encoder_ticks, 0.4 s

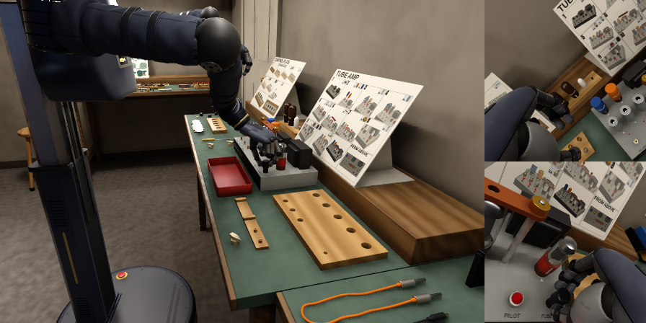R joints 85 17 -121 104 34 -78 122, 524 -53 90, 11 -2 -99, 96 -24 11, 17, tips 15 30 125, 24 62 126, 6 63 125, -10 40 66, -22 39 59. L joints 118 84 -111 129 69 -68 50, 459 330 316, 0 0 -100, -100 0 0, 31, tips 15 -24 124, 24 -69 125, 6 -70 125, -10 -40 66, -21 -39 59. Torso joints 790. Base. Camera 402 -915 450, 5 92 -38, 100 -6 0
3016,2241,669,3229,2430,1160,3437,17,15,30,125,24,62,126,6,63,125,-10,40,66,-22,39,59,3395,2999,781,3517,2836,1277,2617,31,15,-24,124,24,-69,125,6,-70,125,-10,-40,66,-21,-39,59,790,0,0,2048

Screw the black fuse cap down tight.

2964,2159,749,3108,2571,975,3582,0,16,42,121,23,56,124,6,58,123,-10,40,63,-21,39,56,3395,2998,782,3515,2838,1277,2616,31,15,-24,124,24,-69,125,6,-70,125,-10,-40,66,-21,-39,59,789,0,0,2048
